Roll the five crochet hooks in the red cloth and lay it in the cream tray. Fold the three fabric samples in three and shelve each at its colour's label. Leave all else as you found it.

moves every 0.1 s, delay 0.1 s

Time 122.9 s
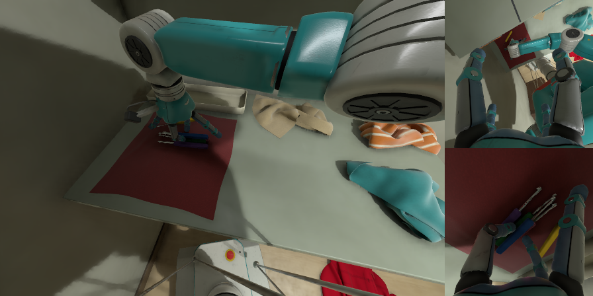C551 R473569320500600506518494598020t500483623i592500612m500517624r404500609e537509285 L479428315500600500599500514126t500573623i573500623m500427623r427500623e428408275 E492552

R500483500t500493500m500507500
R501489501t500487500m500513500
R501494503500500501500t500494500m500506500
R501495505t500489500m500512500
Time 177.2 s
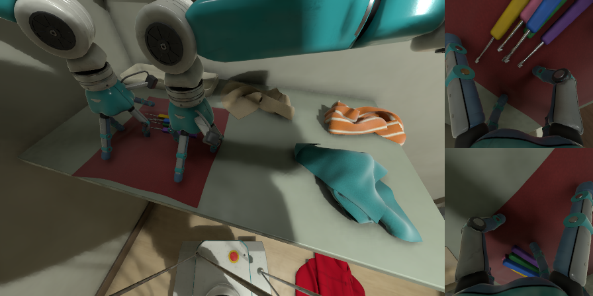C551 R484564306500600500403500526062t500462623i596500608m500537623r406500610e553496291 L441564318500600500596500474062t500538623i597500608m500462623r410500614e402453296 E500552

hold
R499501497 L500501497m500500501
R498501495 L499501495
R498501492m500501501 L498501492
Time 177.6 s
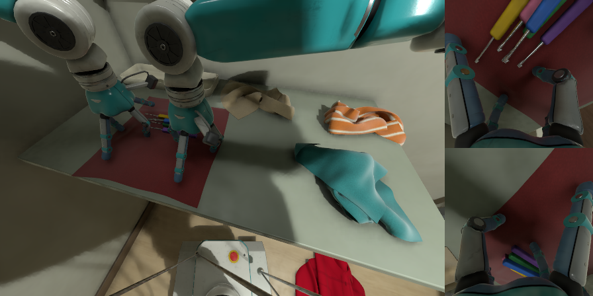C551 R484564306500600500404500526061t500462623i596500608m500537623r406500610e553496291 L441564318500600501596500474062t500537623i597500608m500462623r410500614e402453296 E500552

R497501490500500500500 L497501489e494504498
R497501488 L497501488e489506496
R497502488 L497501488e491505497
R497502488t500499500 L496501488e492502497
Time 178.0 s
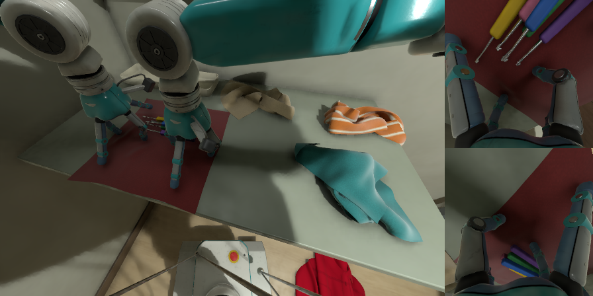C551 R483564302500600500404500526061t500463623i596500608m500537623r406500610e553497290 L440564314500600501596500474061t500538623i597500608m500463623r410500614e399453295 E500552

R497501487 L496501488m500499501e494502498
R497502487 L496501488e496500497
R497502488m500502501 L496501488m500498501
R498501490 L497501490
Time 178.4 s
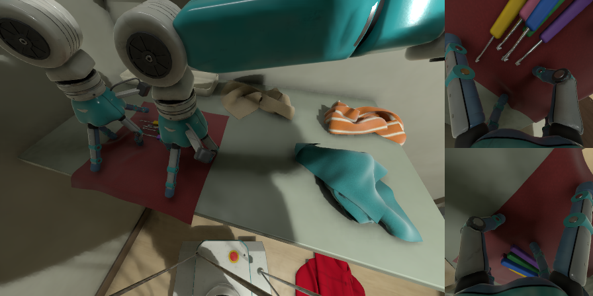C551 R481564298500600501404500526062t500462623i596500608m500537623r406500610e552497290 L439564310500600501596500473061t500538623i597500608m500463623r410500614e397453294 E500552

R498501492 L498501492
hold
L499501496m500498501
hold
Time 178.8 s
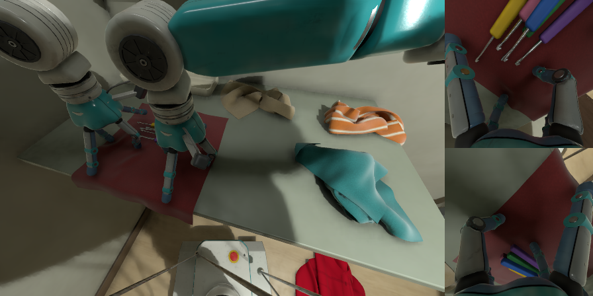C551 R481564296500600500404500526062t500462623i596500608m500537623r406500610e552498289 L439564308500600501596500474061t500538623i597500608m500463623r410500614e396453294 E500552

Lm500497501
R500500498 L499500497
R501493498m500502501 L499493498
R501485501t500501500 L499484501
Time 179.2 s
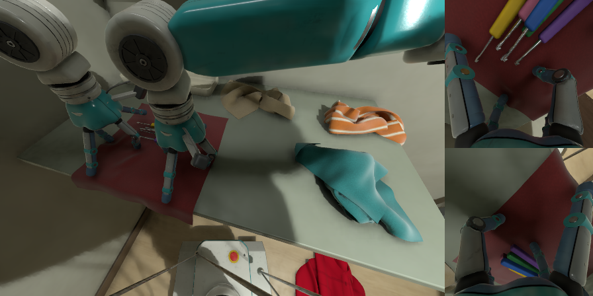C551 R481563296500600500404500526063t500462623i596500608m500538623r406500610e552498289 L439563308500600501596500474062t500538623i597500608m500462623r410500614e396453294 E500552

R503476509500499500500t500501500m500500499 L501476510500501500500m500500499
R507474517500497500500t500499500m500500499 L503474518500503500500t500501500m500501499
R510480527500494500500t500499500 L506481528500506500500
R512489535500492500500e505484509 L506489535500508500500
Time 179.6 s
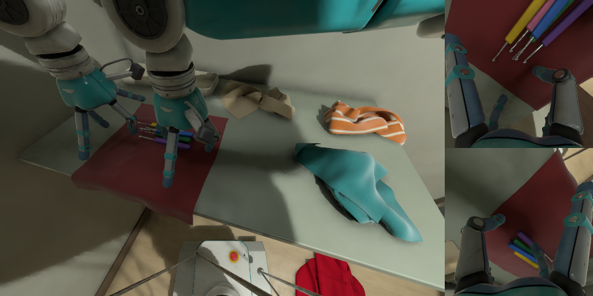C551 R483555301500600500403500523063t500462623i596500608m500539623r406500610e554494292 L439555314500600501596500470063t500538623i597500608m500461623r410500614e395447293 E500552

R512494537500490500500 L506494537500509500500
R513497536500490500500 L506497537500510500500
R512503535500489500500 L507502536500511500500
R511508534501489500500m500499500 L507507534500512500500
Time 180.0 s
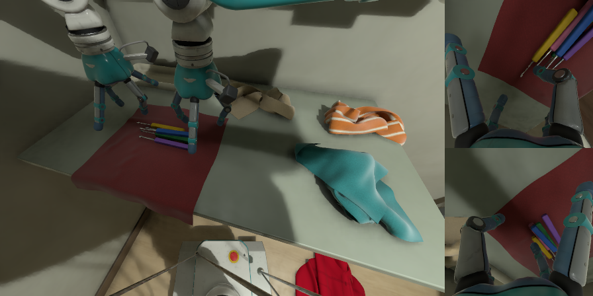C551 R488553317500600499400500509064t500461623i596500608m500539623r406500610e556488295 L442553330500600500590500457064t500539623i597500608m500462623r410500614e400450295 E500552

R509509526501490500500 L506509527500510500500
R506508517500493500500 L504508518501507500500
R503504508500496500500 L502505508501504500500
hold
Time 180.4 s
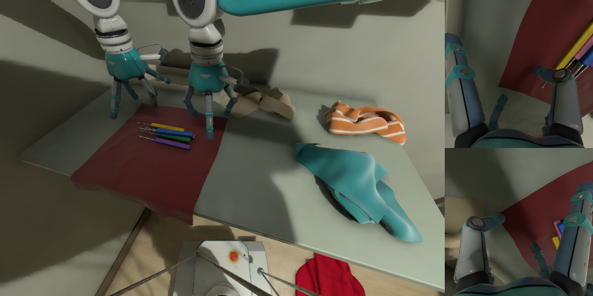C552 R491557328500600499400500496064t500461623i596500608m500538623r406500610e554488295 L444557340500600500584500446064t500539623i597500608m500462623r410500614e406459297 E500552

hold
hold
R500503502 L502502502
R499507505 L504506505
R499509504 L504509504
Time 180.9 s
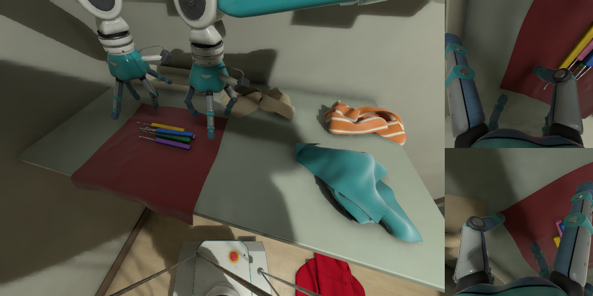C551 R491558329500600500400500495063t500461623i596500608m500538623r406500610e554488294 L444558341500600500584500445064t500539623i597500608m500462623r410500614e407460298 E500552

R499510501 L503510502
R500510499 L501510500
R499509498 L501509499
R499505499 L500505499
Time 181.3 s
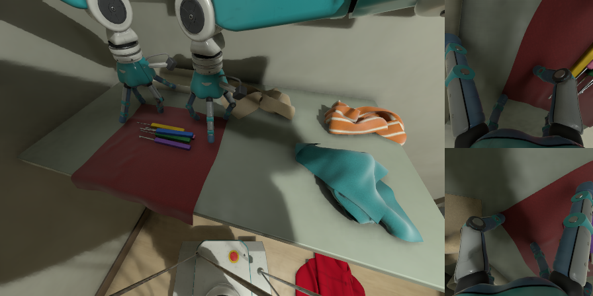C551 R491563330500600500400500495063t500461623i596500608m500538623r406500610e551490293 L446563342500600500584500445064t500539623i597500608m500462623r410500614e409465298 E500552

hold
Rt500501500
Rm500501501
Rt500503500m500500501r498500498 Lr494500495
Rt500508498i499500501m500489498r499500499 L500503499t500492498i498500501m500512498r495500496
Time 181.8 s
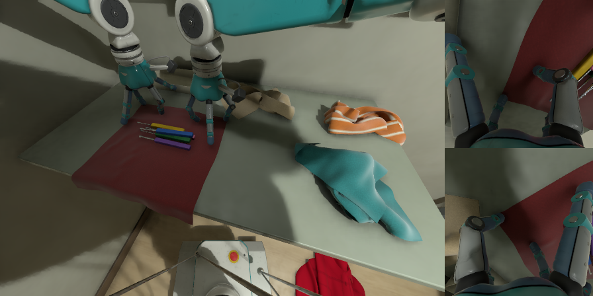C551 R491564330500600500400500495064t500460623i596500608m500537623r406500610e550491293 L446564343500600501584500445064t500538623i597500608m500461623r410500614e410466299 E500552

R499502500t500518496i497500503m500476493r501500501 L501503499t500483495i496500503m500524493r498500498
Rt500527490i494500505m500462483r503500503 L502502498t500473490i495500505m500537484r502500502
R500501500t500527489i494500505m500462480r505500504 Lt500470487i495500504m500537480r505500504
R498499499t500491504i502500498m500515506r497500497 L501499498t500482493i495500504m500521490r505500504
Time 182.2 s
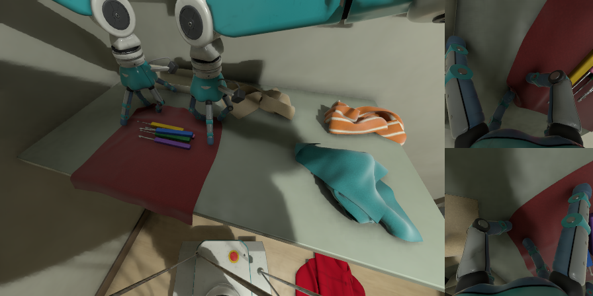C552 R491565330500600500400500495017t500481617i593500612m500512614r408500612e549491292 L446565342500600500584500445018t500519617i593500611m500487614r408500612e410466298 E500552

R498497498t500483508m500525512 Lt500517508i504500496m500476512r495500496
R498498498m500529514 L502498498t500524511i506500495m500468515r494500495
R498500499t500492503m500512504 L502499498t500521509m500470513r495500496
Rt500484503m500498500 Lt500510504m500487504r497500497
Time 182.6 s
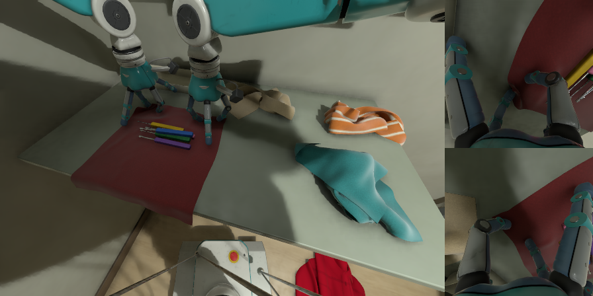C551 R490564330500600500400500495038t500473621i595500609m500525622r405500609e549491292 L447564342500600500584500446034t500525621i594500610m500477621r406500611e410466299 E500552

Rt500484503i497500502m500481493r502500502 L501502497t500526503i499500501m500512497r499500499
R500502500t500509495i495500504m500457477r505500504 L501502497t500512502i495500504m500530486r502500501
R500502500t500519491i495500504m500455473 L502503497t500491495m500547471r504500503
R500502500t500522490i495500504m500467479r505500504 L503503497t500475489i495500504m500544472r506500504
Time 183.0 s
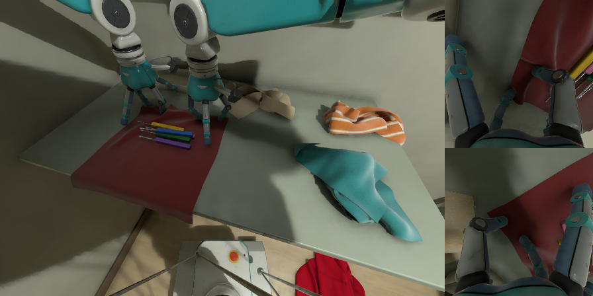C551 R489564330500600500400500495017t500471621i593500611m500501613r407500611e547491292 L447564342500600500584500446035t500537624i594500611m500489616r408500612e410465299 E500552

R499500500t500493504i504500497m500525515r496500496 L502502498i495500504m500527485r504500503
R498498499t500494506m500539521r495500496 Lt500488494i495500504m500510502r502500502
R498498498t500495506 L501498498t500506507i506500495m500463524r490500492
L501498499t500504506r490500492
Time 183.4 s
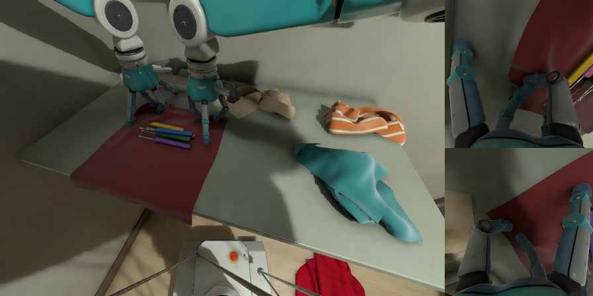C551 R488564330500600500400500495019t500477621i595500610m500509619r406500610e547491292 L448565341500600500584500445000t500519617i588500615m500521601r415500617e411466299 E500552

R500501499500500500500t500499502i501500499
Rt500471504i499500500m500488496r501500501 Lt500504503m500475508r495500496
Rt500480503i497500502m500472485r505500504
Rt500502496i495500504m500456482 Lt500505501m500488502
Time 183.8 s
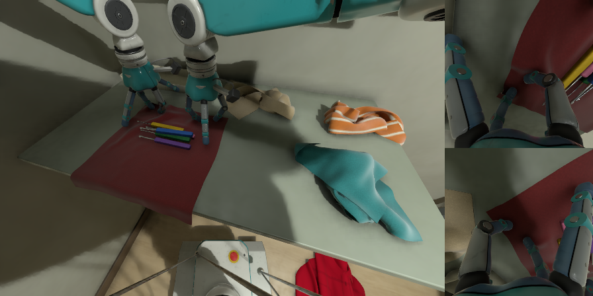C551 R488564330500600500400500495030t500473623i595500609m500516621r404500609e546491292 L449564341500600500584500445022t500520621i596500609m500485621r405500609e411466299 E500552

Rt500508499i502500499m500506507r499500499 Lm500489502
Rt500510500m500526510 Lt500505500m500489502
R500501499t500505502 Lm500489503
Rt500504501 Lm500489503
